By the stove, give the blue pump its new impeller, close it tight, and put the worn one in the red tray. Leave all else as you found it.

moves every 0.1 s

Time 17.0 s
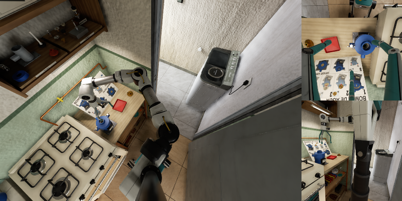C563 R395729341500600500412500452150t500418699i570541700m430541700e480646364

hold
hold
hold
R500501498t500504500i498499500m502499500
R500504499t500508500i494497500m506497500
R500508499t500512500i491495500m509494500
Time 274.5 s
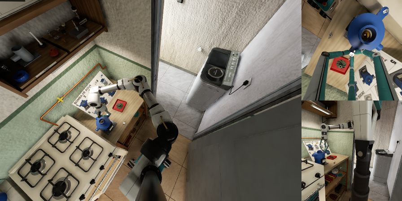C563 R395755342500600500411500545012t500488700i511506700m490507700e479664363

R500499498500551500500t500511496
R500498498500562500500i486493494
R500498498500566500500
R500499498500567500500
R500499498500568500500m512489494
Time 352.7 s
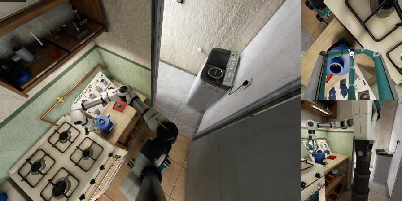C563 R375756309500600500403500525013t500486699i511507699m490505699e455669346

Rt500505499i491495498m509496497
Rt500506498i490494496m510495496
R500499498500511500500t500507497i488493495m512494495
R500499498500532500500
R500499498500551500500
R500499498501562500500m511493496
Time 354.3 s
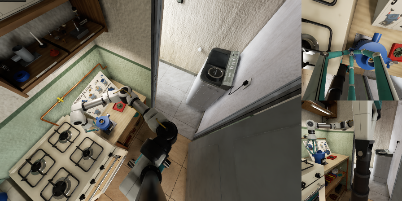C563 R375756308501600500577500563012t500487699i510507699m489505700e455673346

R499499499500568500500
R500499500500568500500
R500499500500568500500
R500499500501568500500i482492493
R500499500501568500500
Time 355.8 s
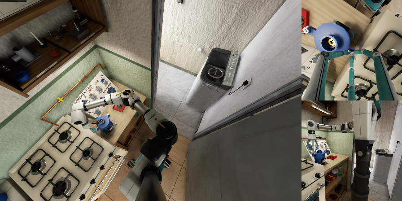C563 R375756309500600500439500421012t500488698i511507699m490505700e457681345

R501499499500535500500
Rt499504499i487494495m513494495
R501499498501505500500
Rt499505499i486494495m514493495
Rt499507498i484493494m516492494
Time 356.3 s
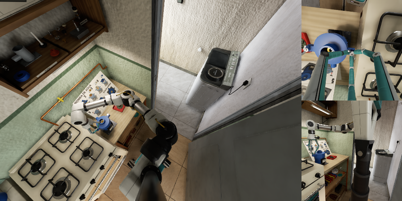C563 R375756309500600500417500444012t500487699i511507699m490505700e457682345

R501499499500500500500t499508497i482492493m517491493
Rt499507498i486494495m513493495
Rt500502499i495498498m505498498
Rt500499500i501500500m499500500
Rt500498500i501500500m499501500
Rt500497500i501501500m498500500
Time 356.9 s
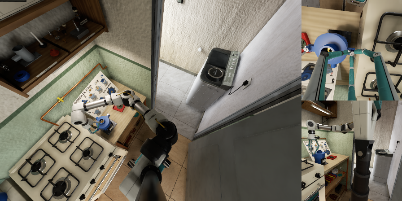C563 R376756309500600500417500444015t500487699i513508700m488506700e458682345

R500499498t500497500i502501500m498501500
Rt500494501i505503500m494503500
Rt500493501i506503500m493505500
Rt500494501
Rt500498500
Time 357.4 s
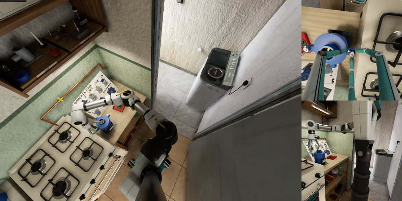C563 R375756309500600500417500444031t500478699i519512700m481511700e457682345

R500498499i501500500
R500493498500498500500
R501487498500496500500
R501483498500495500500
R501483499500491500500
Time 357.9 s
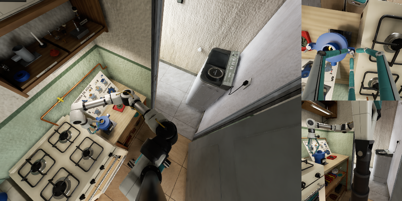C563 R376752309500600500420500440032t500478699i519512700m480511700e457680345

R500487499500474500500
R499492498500454500500
R500497498500440500500
R500499498500433500500
R500499499500432500500
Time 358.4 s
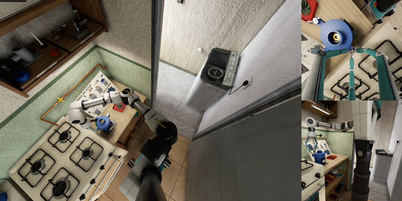C563 R375750309500600499478499403032t500478699i519512700m480511700e457677346

R500499499501431500500
R500499499500431500500
R501499498500430500500
R500498498500431500500
R500498499500431501500
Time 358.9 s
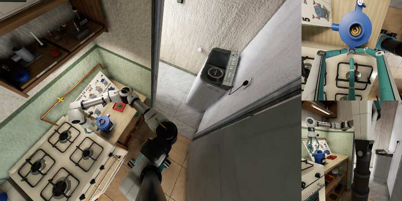C563 R375750309500600500569500428032t500478699i519511700m480511700e456674346

R500499499500431500500
R500499499500430500500
R500499499500430500500
R500499498500431500500
R501499498500431500500
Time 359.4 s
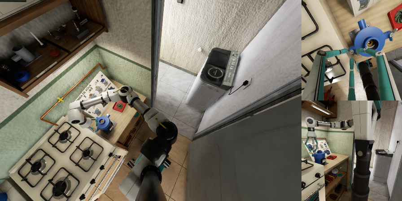C563 R375750308501600500598500519032t500478699i519511700m480511700e455671346

R501499498500431500500
R501499499500431500500
R500499499500431500500
R500499499500431500500
R500499498500430500500
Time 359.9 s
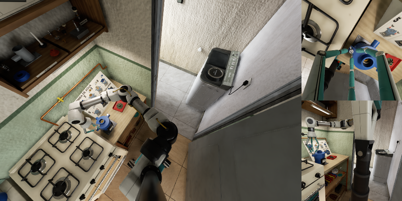C563 R375750308501600500538499592032t500478699i519511700m480511700e455669347

R500499498500430500500
R501499498500430500500
R501499499500431500500
R501499499500431500500
R500499498500431500500
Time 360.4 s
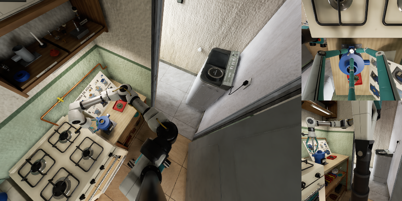C563 R376750309500600501443499582032t500478699i519511700m480511700e455667347

R500499498500434500500
R500499498500449500500
R500500499500467500500
R500504499500484500500
R501510499
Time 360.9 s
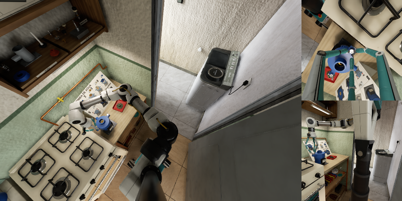C563 R376751309500600500407500538032t500478699i519511700m480511700e455667347

R501515498500498499500
R500516498
R500511498
hold
hold
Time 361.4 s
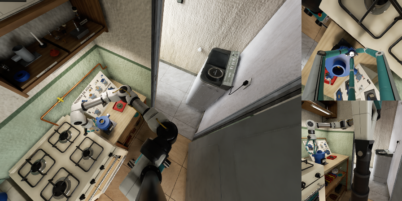C563 R376756309500600500407500537032t500478699i519511700m480511700e455669346

hold
Rt500502500i497498500m503498500
Rt500505500i495497500m505497500
Rm505497500
Rt500505500i495497500m505497500
Rt500505500i495497500m505497500
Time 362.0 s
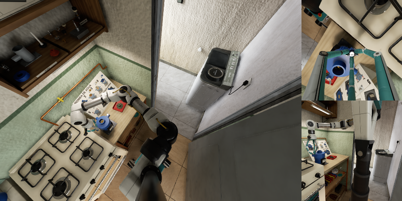C563 R376756309500600500407500537019t500484699i514508700m487508700e455669346

Ri495497500m505497500
Rt500501500i494497499m505497499
Rt500501500i497499499m503498499
Rt500506498i491496496m509495496
Rt500511496i486492494m514492494
Rt500513495i483491493m517491493
Rt500508497i488494495m512493495
Rt500507498
R500499499500512500500
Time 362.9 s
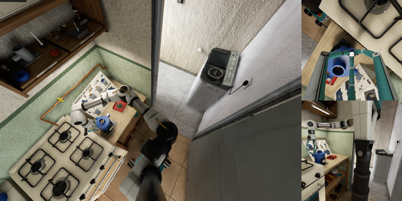C563 R376756309500600500407500537012t500488699i511506699m489506700e455669346

R500499499500534500500i488494496
R500499499500554500500
R500499498501565500500
R500499499501569500500i486497496m510491496
R500499499501571500500
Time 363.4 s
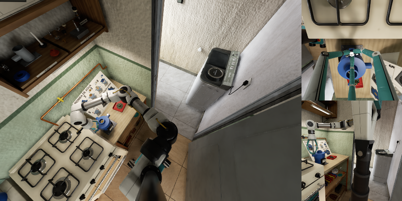C563 R376756309501600500461500592012t500487699i512504699m490507699e455670346

R500499499500572501500i486499496m509490496
R501499499500572500500
R501499499500571500500
R500499499500571500500
R500499499501571500500e501509499
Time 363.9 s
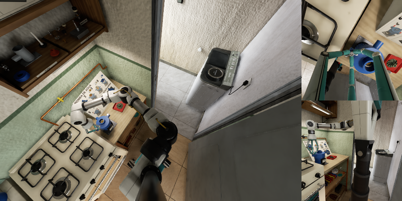C563 R376756308500600499558500581012t500487699i511505699m489506700e456672346

R501499499501571500500
R501499499500571500500
R501499499500571500500i488499496m511491495
R501499499500572500500
R501499498500572500500
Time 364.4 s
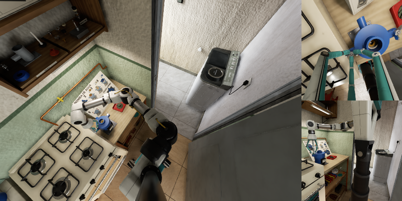C563 R375756309500600499600500493012t500487699i511505699m488506700e456675346

R501499498500572500500
R501499498500571500500
R500499498500571499500
R500499499500571499500
R500499499500571499500
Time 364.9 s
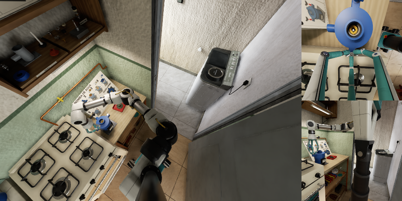C563 R375756309500600499546499411012t500487699i510506699m488506700e457678346

R500499499501571500500
R500499498501571500500
R500499498500572500500m513492494
R500499499500572500500
R500499499500572500500
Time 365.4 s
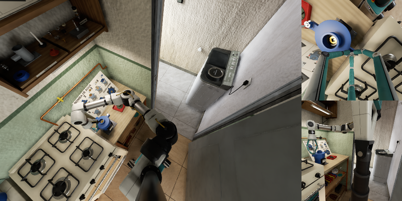C563 R375756309499600500449500414012t500488699i511506699m489506699e457681345

R500499499500559500500
R500499499500537500500
R500499499500517500500
hold
hold
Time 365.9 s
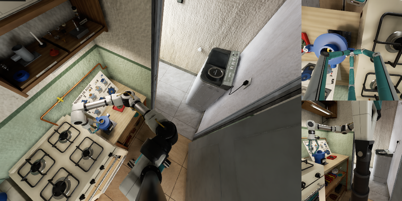C563 R375756309500600500418500443012t500488699i511506699m489506699e458683344

hold
Rt500505498i491498497m509494496
Rt500502499i497499499m503498499
Rt500499500i501500500m499500500
Rt500499500i501501500m499501500
Rt500498500i501501500m498501500
Rt500497500i501502500m498501500
Rt500494500i505504500m495503500
Rt500493501i507505500m494503500
Rm495503500
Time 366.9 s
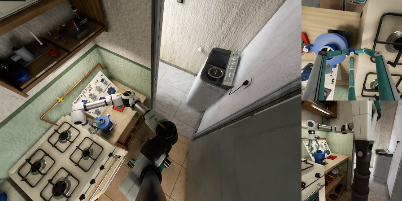C563 R375756309500600500418500443027t500480699i518510700m483510700e458683344

Ri502501500
R500498498t500499500
R500493498500498500500
R500487498500496500500
R500483498500495500500
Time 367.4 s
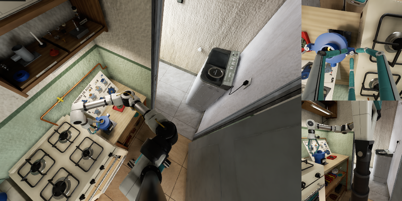C563 R375753309500600500419499441032t500478700i520512700m481511700e457683344

R500483498501491500500
R501487498501474500500
R501492498500454500500
R501497499500440500500
R500498499500433500500
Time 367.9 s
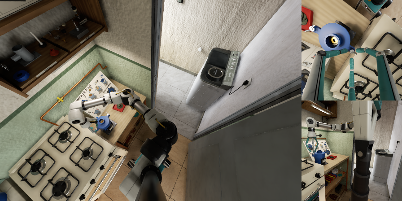C563 R375750309499600500459500409032t500478700i520512700m481511700e457679345

R500499499500431500500
R500498498500431500500
R500498498500431500500
R500499499500431500500
R500499499500431500500
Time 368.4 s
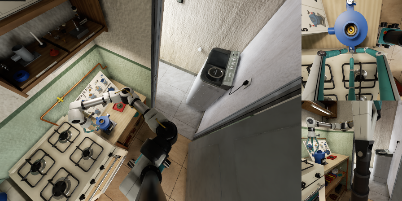C563 R375750309500600499554499416032t500478700i520512700m481511700e456675346

R500499498500431500500
R500499498500431501500
R501499499500430501500
R501499499500430500500
R500499499500431500500
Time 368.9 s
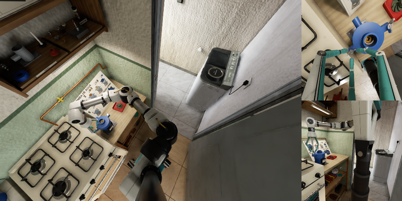C563 R375750308500600499600500499032t500478700i520512700m481511700e456673347

R500499499500431500500
R500499499500431500500
R500498499500431501500
R501499499500431500500
R501499498500430500500
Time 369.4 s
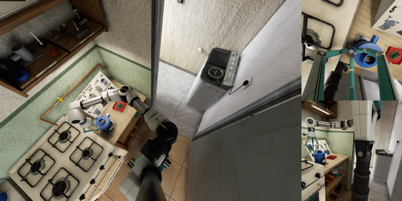C563 R376750308501600500556500583032t500478700i520512700m481511700e455670347

R500499498500430500500
R499498498500431500500
R500499498500431500500
R500499499500431500500
R501499498500431500500
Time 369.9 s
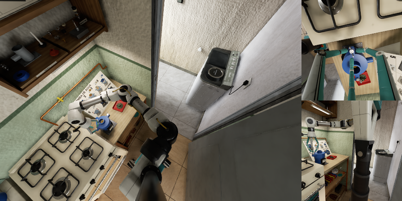C563 R376750309501600500461500592032t500478700i520512700m481511700e455668347

R501499499500431500500
R501499498500433500500
R500499498500448500500
R500499498500467500500
R500504498500484500500
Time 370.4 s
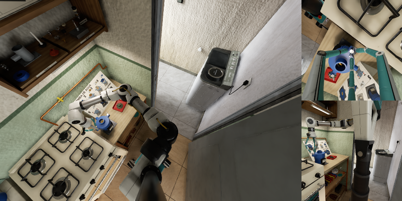C563 R376750309500600501408500540032t500478700i520512700m481511700e455667347

R501510498
R501515498
R501515499
R501511499
hold
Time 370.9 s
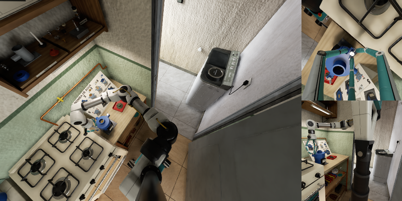C563 R376755309500600500407500537032t500478700i520512700m481511700e455669347

hold
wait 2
Rt500505500i495497500m504497500
hold
Rt500505500i495497500m504497500
Rt500505500i495497500m505498500
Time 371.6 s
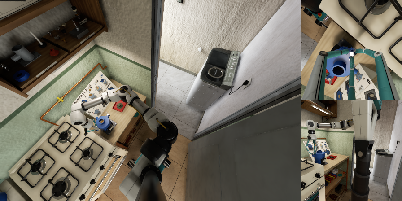C563 R376755309500600500407500537023t500483700i516509700m484509700e455670347

Rt500505500i495497500m505498500
Rt500505500i495497500m501500500
Rt500505500i494496499
Rt500501499i497498498m502498499
Rt500505498i492494497m509494497
Rt500510496i487491494m515490494
Rt500513495i483489492m516490493
Ri483489493m514491494
hold
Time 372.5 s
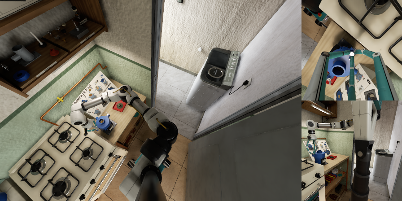C563 R376755309500600500407500537012t500489699i511508700m490507699e455670347

Rt500510497i486491495m512492496
Rt500508498i489492496m509493497
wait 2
R500499499500522500500t500508497
R500499499500545500500
R500499499500563500500
R500499499500569500500t500509497i487494495m508492496
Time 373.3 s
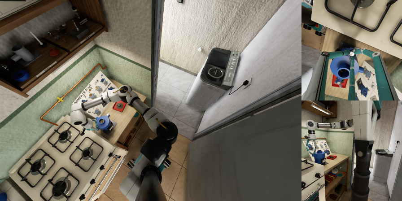C563 R376755309500600500428500569012t500488699i512506700m491508699e455670347

R500499499500571500500
R500499499500571500500
R500499499500571500500t500510497i486494495m508491496
R500499499501571500500
R500499499501572500500t500511496
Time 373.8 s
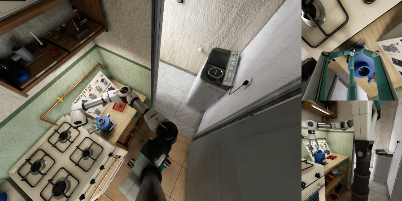C563 R376755308501600500521500598012t500487699i511506700m490507699e456672346

R500499499501572500500i487494495
R500499499500572500500t500510497i489495496m507492497e502510499
R500499499500571500500
R500499499500571500500i489494496m508492496
R500500499501571500500
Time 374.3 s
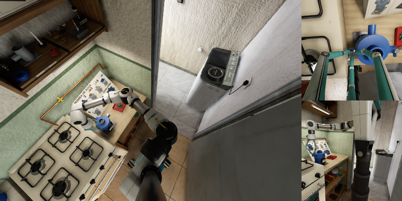C563 R375755308500600499594500533012t500488699i510506700m489506699e456675346

R500500499501571500500
R500500499500571500500
R500500499500571500500
R500500499500572500500i489493496m510491496
R500499499500572500500t500511496i488492495m512490495
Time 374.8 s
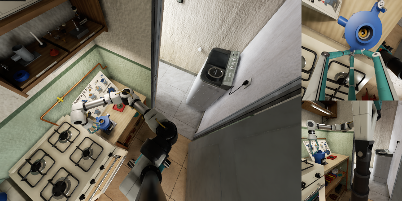C563 R375756309500600499578500437012t500488699i510507700m489507699e457678346

R500499499500571500500t500512495i486491494m514489494
R501500499500571500500i485491494
R501500498500571499500t500512496
R501500498500572499500
R500500498500572500500
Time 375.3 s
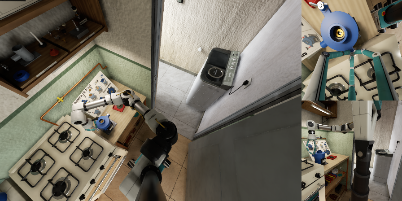C563 R375756309500600500487499401012t500489699i511506700m489507699e457682345

R500500498500571500500
R501500499501567500500
R500500499500549500500
hold
hold
